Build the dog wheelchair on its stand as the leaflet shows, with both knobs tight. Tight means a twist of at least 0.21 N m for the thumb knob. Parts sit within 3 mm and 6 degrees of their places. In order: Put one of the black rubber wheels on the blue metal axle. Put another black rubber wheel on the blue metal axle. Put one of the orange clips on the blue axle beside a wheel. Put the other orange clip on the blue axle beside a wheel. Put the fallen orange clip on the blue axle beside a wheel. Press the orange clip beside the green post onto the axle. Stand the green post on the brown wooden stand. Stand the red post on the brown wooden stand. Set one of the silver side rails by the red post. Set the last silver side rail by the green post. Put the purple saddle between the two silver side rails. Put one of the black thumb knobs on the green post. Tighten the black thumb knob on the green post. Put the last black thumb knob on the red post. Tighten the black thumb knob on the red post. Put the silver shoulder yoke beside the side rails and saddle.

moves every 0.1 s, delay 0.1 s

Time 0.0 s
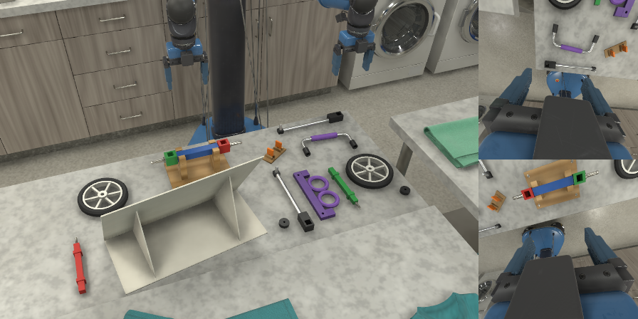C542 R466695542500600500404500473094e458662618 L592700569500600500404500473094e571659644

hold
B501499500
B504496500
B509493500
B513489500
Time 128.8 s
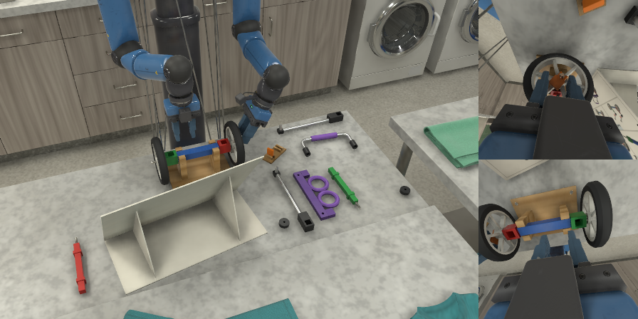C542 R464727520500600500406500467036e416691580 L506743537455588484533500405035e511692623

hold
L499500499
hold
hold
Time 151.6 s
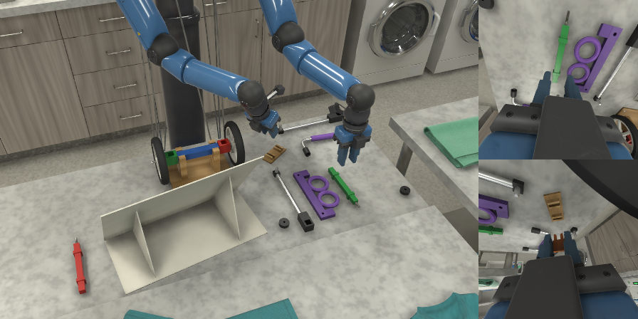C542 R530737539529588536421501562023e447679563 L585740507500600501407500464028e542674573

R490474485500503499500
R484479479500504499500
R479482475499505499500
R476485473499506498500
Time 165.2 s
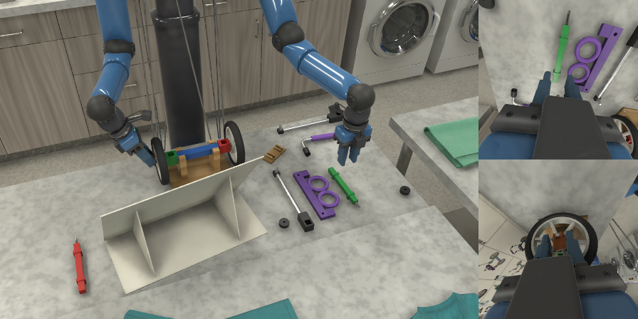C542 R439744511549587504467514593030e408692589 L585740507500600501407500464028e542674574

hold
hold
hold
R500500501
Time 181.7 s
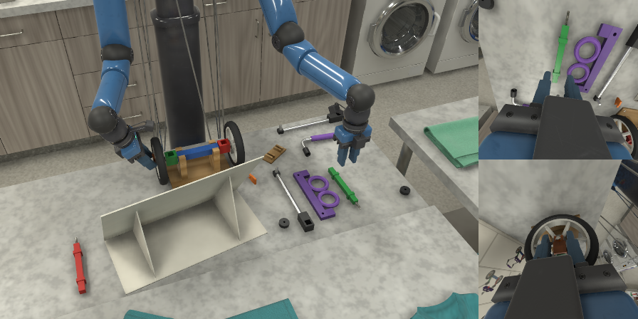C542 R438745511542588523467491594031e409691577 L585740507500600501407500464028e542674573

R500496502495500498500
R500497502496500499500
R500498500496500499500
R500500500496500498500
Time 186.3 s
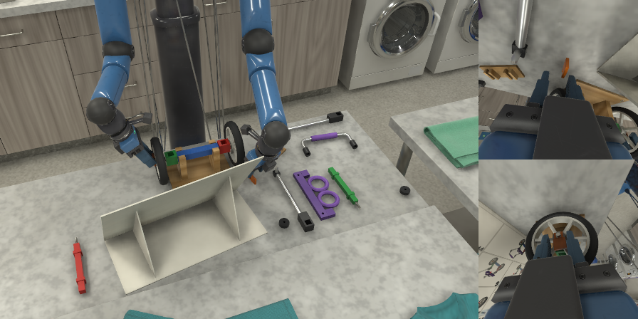C542 R438743511546588511467505594031e408692584 L515759516476591533419500441034e519678571

L500505499
L500503500
hold
hold
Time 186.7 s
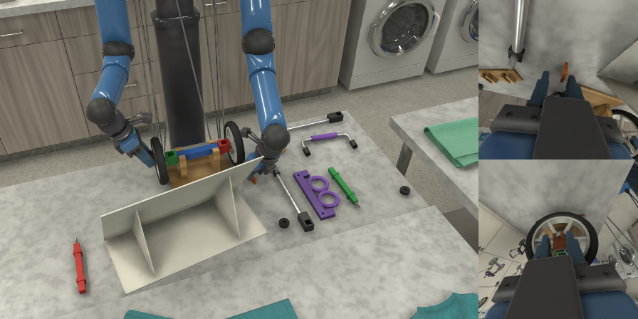C542 R438743511546588511467505594031e408692584 L515761515476591533419500441034e519677569

hold
L501500501
hold
L502500502
L503499502
L503499502
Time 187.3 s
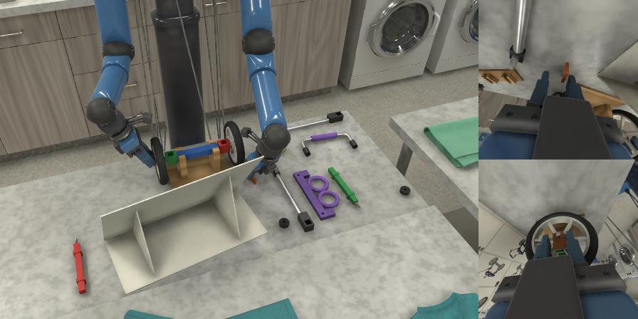C542 R438743511546588511467505594031e408692584 L516762516476591533419500441034e519677570

hold
L501500502
L502500502
L502500502
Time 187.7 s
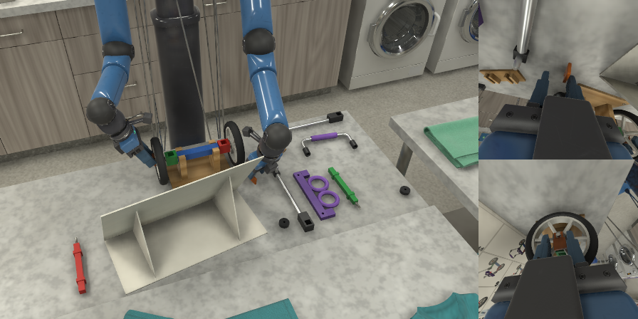C542 R438743511546588511467505594031e408692584 L517761516476591533419500441034e519678571

hold
L501500501
L502500501
hold
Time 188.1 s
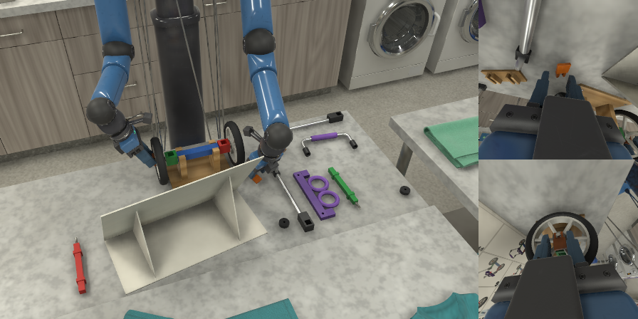C542 R438743511546588511467505594031e408692584 L518761517476591533419500441034e520678571

L500499500
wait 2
L500500500
L500501499
L500501498
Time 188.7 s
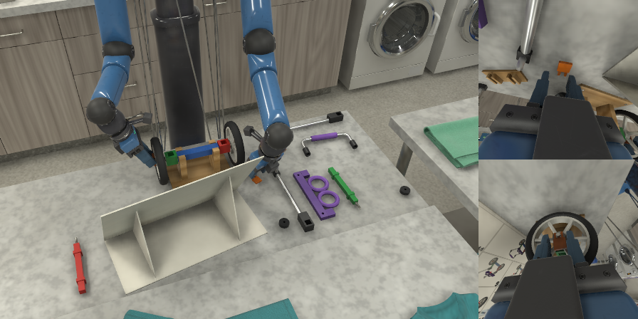C542 R438743511546588511467505594031e408692584 L518761517476591533419500441034e520678571

L500501497500499500500
L500502496
L500503495
L500503495500499500500
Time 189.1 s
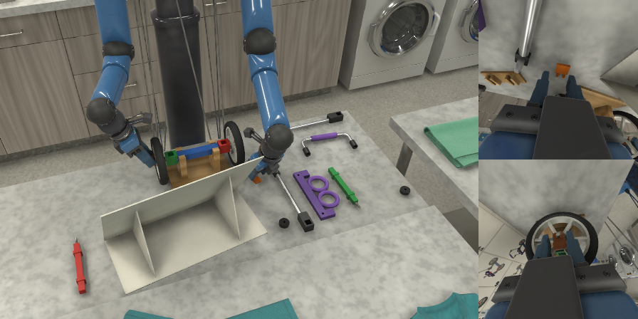C542 R438743511546588511467505594031e408692584 L518762516476591533420500441034e520677569

L500503496
L500503497
L500503498
L500503500
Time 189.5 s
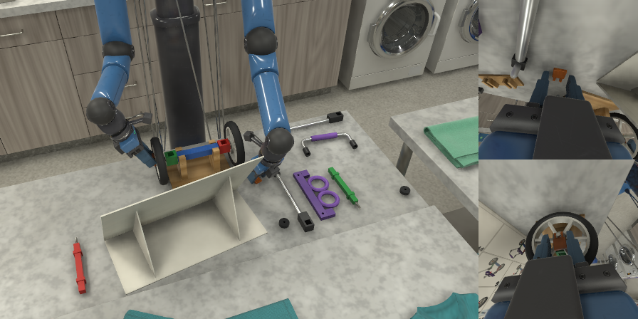C542 R438743511546588511467505594031e408692584 L518764514476591533420500440034e521674565

L500502500
L500502500
L500502500
hold
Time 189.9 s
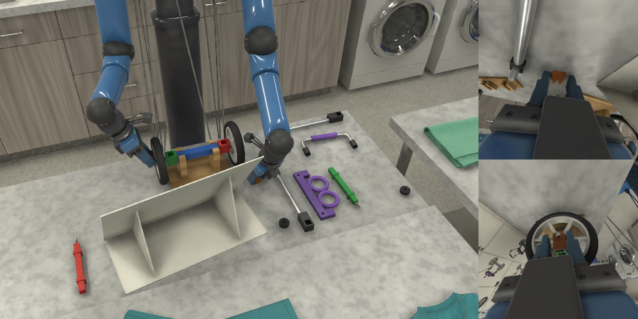C542 R438743511546588511467505594031e408692584 L518765514476591532420500440034e521673564

L500500500
hold
hold
hold
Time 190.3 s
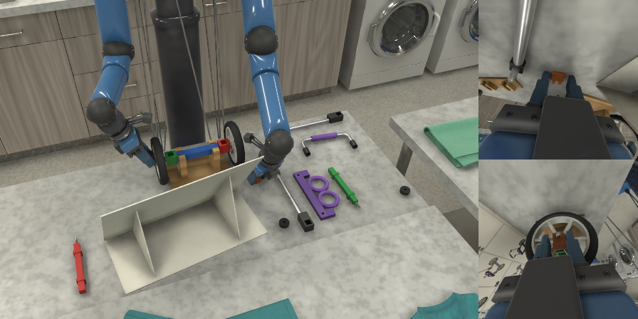C542 R438743511546588511467505594031e408692584 L518765514476591532420500440034e521673564

hold
hold
L500500500500500500494
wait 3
L500499501501500500494
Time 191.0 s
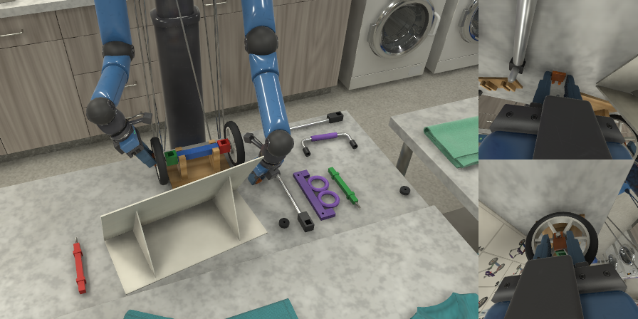C542 R438743511546588511467505594031e408692584 L518765514475591532420500440028e521673564

hold
L500500500500500500494
hold
hold
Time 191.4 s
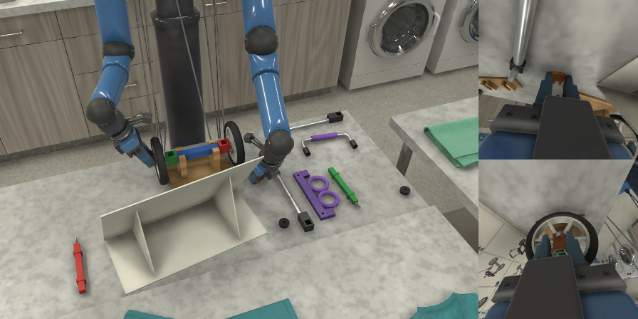C542 R438743511546588511467505594031e408692584 L518765514475591533420500440023e521673564

hold
L500498500
L500497500
L500494501
L502490501
L503485502
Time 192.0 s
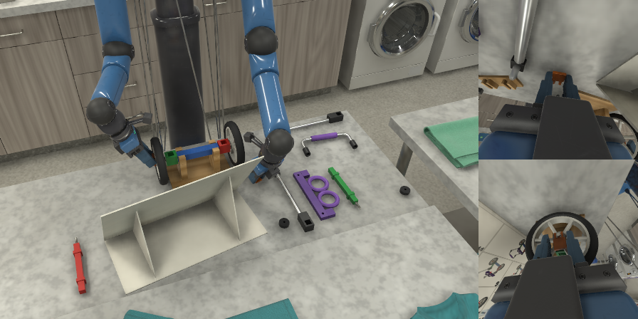C542 R438743511546588511467505594031e408692584 L518764514475591533420500440023e521674565

L504483503499501502500
L504483504498503504500
L503484505497505505500
L502487506496507507500
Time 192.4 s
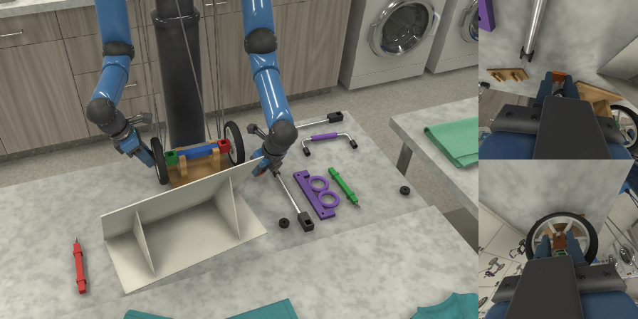C542 R438743511546588511467505594031e408692584 L520757515473591531419497442023e521678571

L501489507495508509500
L500492507494509510500
L499494507493510510500
L498494506493510510500
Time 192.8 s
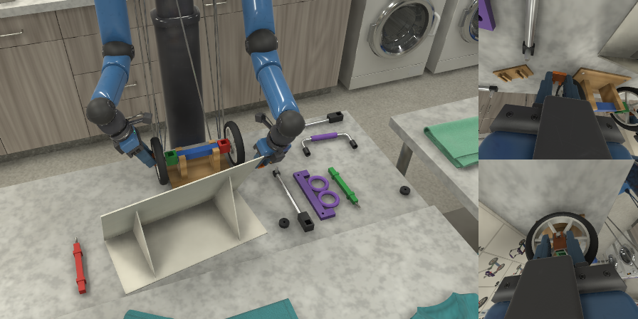C542 R438743511546588511467505594031e408692584 L520752518466590528414482453023e522681577

L497494506493510511500
L498494506492510511500
L498495506491510510500
L498495506490509509500
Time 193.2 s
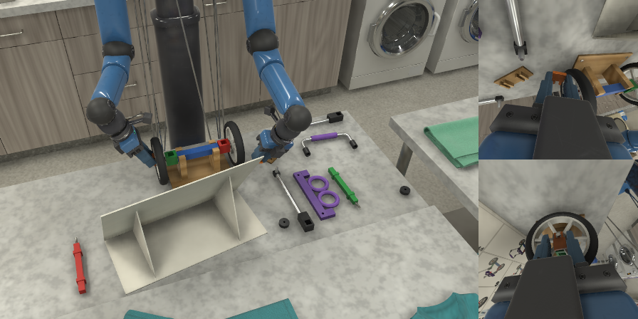C542 R438743511546588511467505594031e408692584 L519749520455586524412463470023e523683582

L498494505490509509500
L498495506490509509500
L498495506490509509500
L498495506489509508500
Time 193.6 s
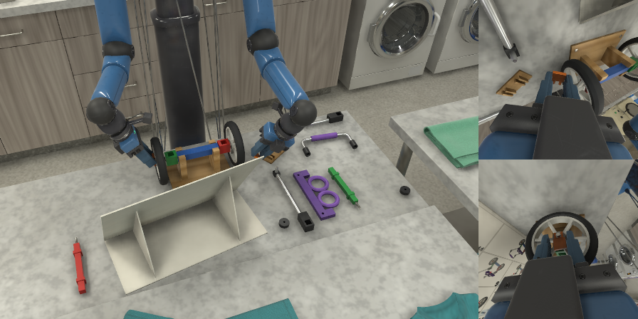C542 R438743511546588511467505594031e408692584 L518747523446583518416447489023e523686587

L498496506488509508500
L498496506488508508500
L498495505488508508500
L498495505488508507500
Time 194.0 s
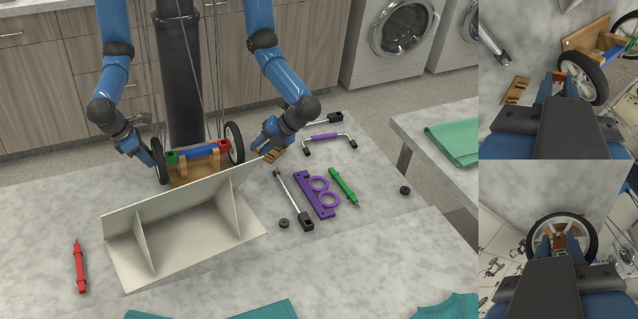C542 R438743511546588511467505594031e408692584 L517745526438578511423437511023e523687592

L498496505488508506500
L498496504487507506500
L498497504487507507500
L499497504486507506500
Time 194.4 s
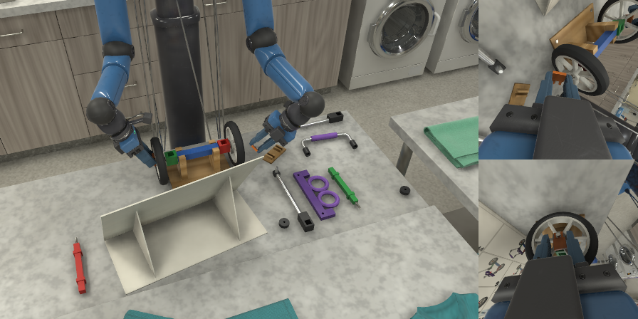C542 R438743511546588511467505594031e408692584 L517743528431573504432434533023e523689596

L499497504486506505500
L498497504486506505500
L498497504485506505500
L498497504485506504500
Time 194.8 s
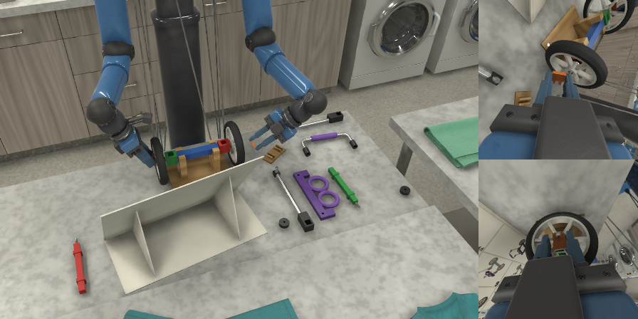C542 R438743511546588511467505594031e408692584 L516742529425566496442438553023e522690601

L498497505486506504500
L498497504485506504500
L499498504485505503500
L499498504485504503500
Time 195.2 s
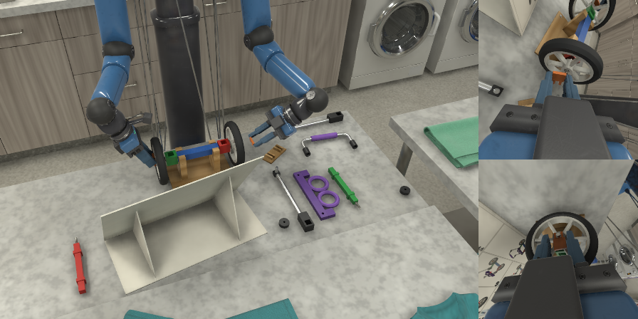C542 R438743511546588511467505594031e408692584 L515740531420560489452449571023e521691605

L499497503484504503500
L499497504484504502500
L499497504484504501500
L499497504484504501500
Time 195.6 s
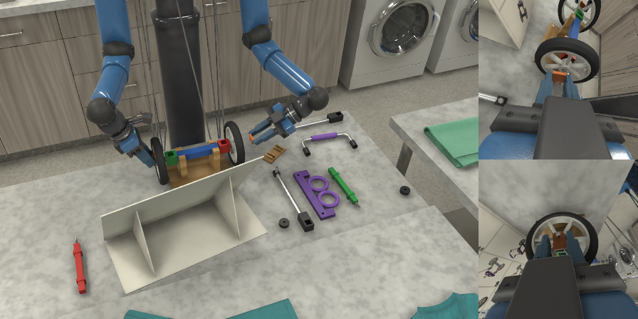C542 R438743511546588511467505594031e408692584 L515739533417553481459466585023e519691609

L499498504484504502500
L497498504486503501500
L496498504487502501500
L493498503489502501500
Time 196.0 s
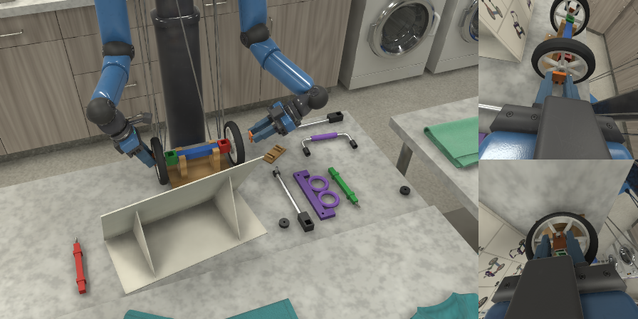C542 R438743511546588511467505594031e408692584 L514738535415546474464487592023e517692612

L490499503492502500500
L489499502495501500500
L489500501
L490500500499500500500
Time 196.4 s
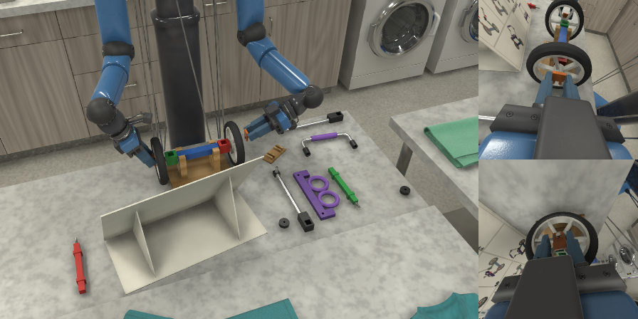C542 R438743511546588511467505594031e408692584 L510738536414541470467499594023e515692615

L492499500
L494499500
hold
L499500500
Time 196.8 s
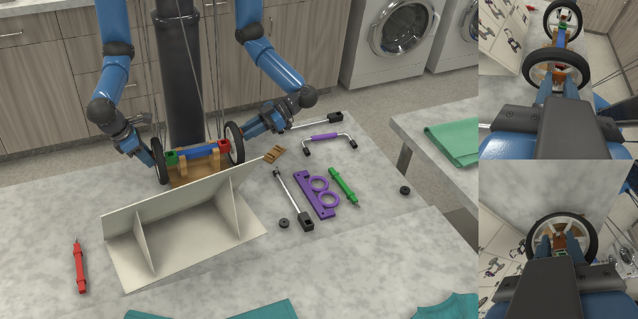C542 R438743511546588511467505594031e408692584 L506738536414541470467500594023e513692617

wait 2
L500500500
L499501500
L499502499
L498502498
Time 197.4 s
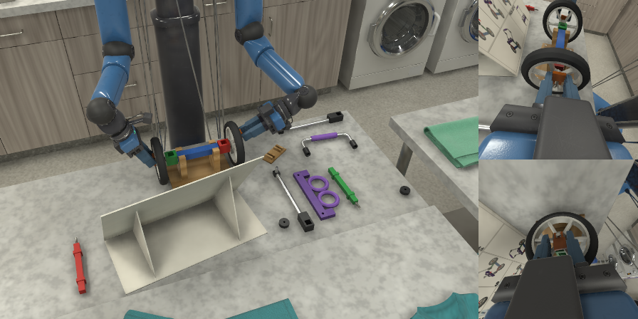C542 R438743511546588511467505594031e408692584 L506738536414541470467500594023e513692617

hold
L499501499
L499502499
hold
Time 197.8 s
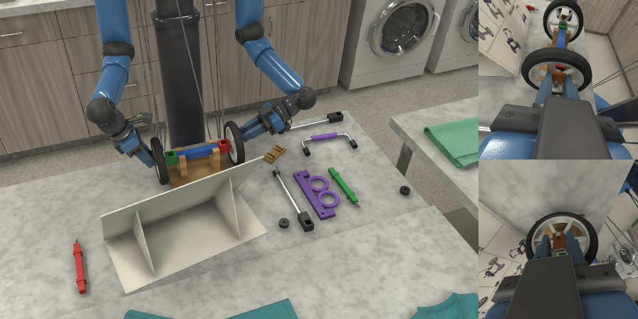C542 R438743511546588511467505594031e408692584 L505739535414541470467500594023e513692617

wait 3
L500500500
L500501499
hold
L500501500
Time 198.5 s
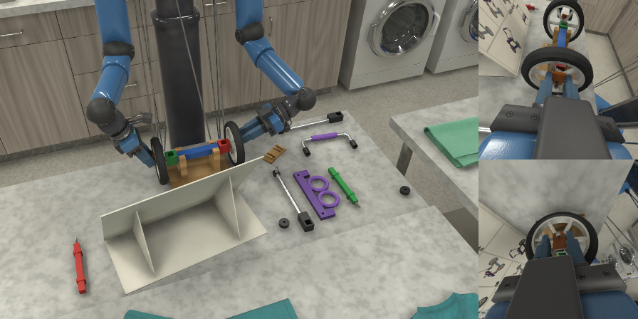C542 R438743511546588511467505594031e408692584 L505739535414541470467500594023e514692616

hold
L499501500
L499501500
L500501500
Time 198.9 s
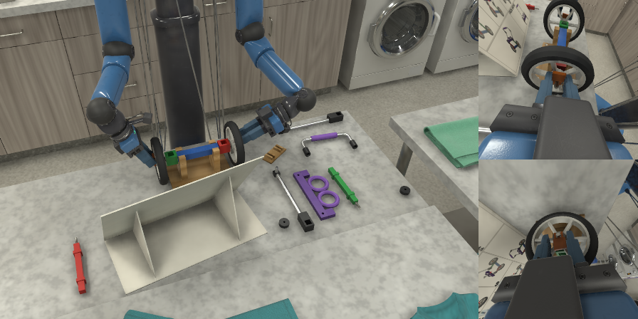C542 R438743511546588511467505594031e408692584 L505740535414541470467500594023e514692616

L501501501
L500501501
L500501500
L500501500
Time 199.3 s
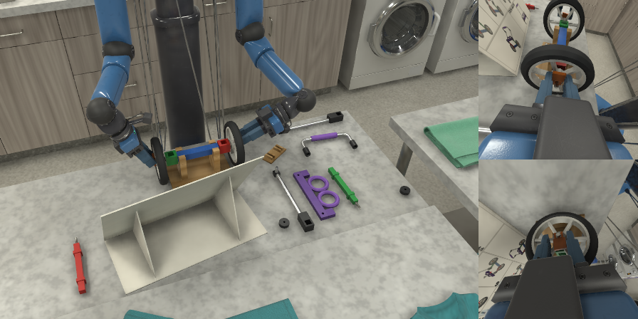C542 R438743511546588511467505594031e408692584 L505740535414541470467500594023e514692616

L500502500
hold
L500502500
L500502500
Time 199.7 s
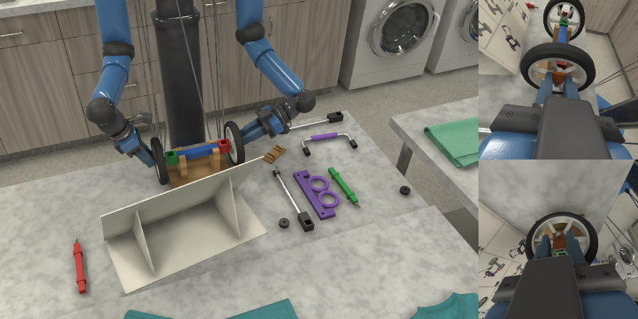C542 R438743511546588511467505594031e408692584 L505741535414541470467500594023e514692616

L500502500
L500502500
hold
hold
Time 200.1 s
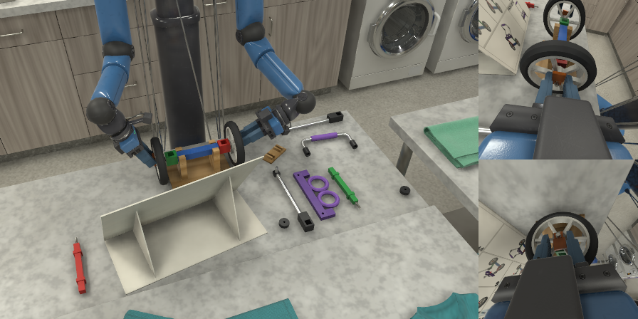C542 R438743511546588511467505594031e408692584 L505742535414541470467500594023e514692616

L500501500
hold
L500501501
hold
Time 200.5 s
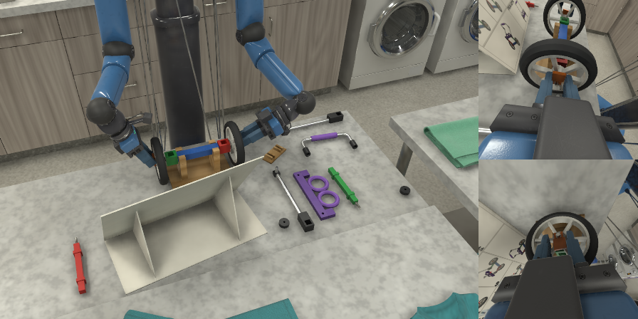C542 R438743511546588511467505594031e408692584 L505743535414541470467500594023e514692616

L500500500
hold
L500501500
hold
L500500500
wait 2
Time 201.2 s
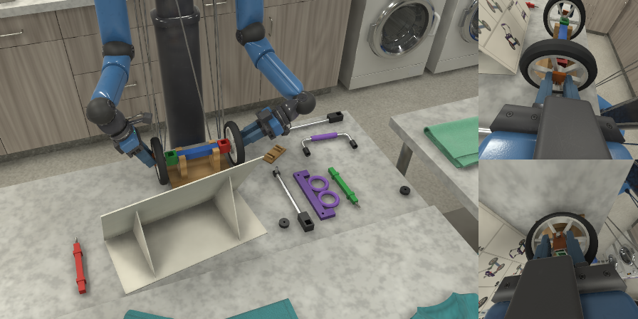C542 R438743511546588511467505594031e408692584 L505743535414541470467500594023e514692615

hold
hold
hold
L500500500500500500515
L500500500500500500509
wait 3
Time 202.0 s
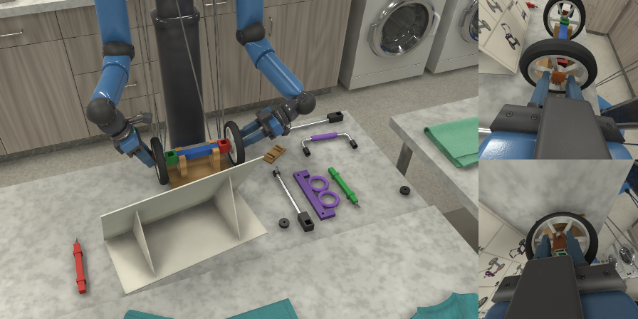C542 R438743511546588511467505594031e408692584 L505743535414540469467500594032e514692615

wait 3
R500500500501500500500
R500501500502500501500
R500501500502500501500
R499501500502500501500
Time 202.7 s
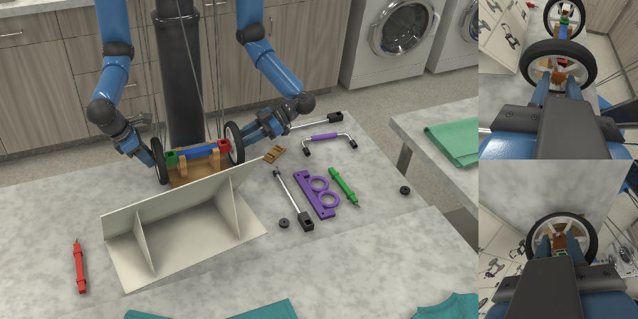C542 R438743511545588513467504594031e408692584 L505743535414541470467500594032e514692615

R499501500502500501500
R500501500502500500500
R501500500501500500500
hold
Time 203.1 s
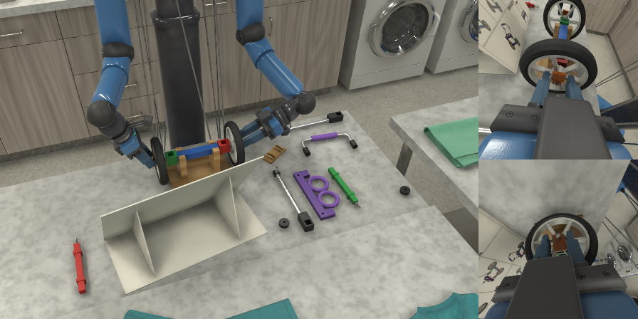C542 R438744511545588515467500594031e408692582 L505743535414541470467500594032e514692615

hold
R500500500500500500494
hold
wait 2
R499500501500500500494
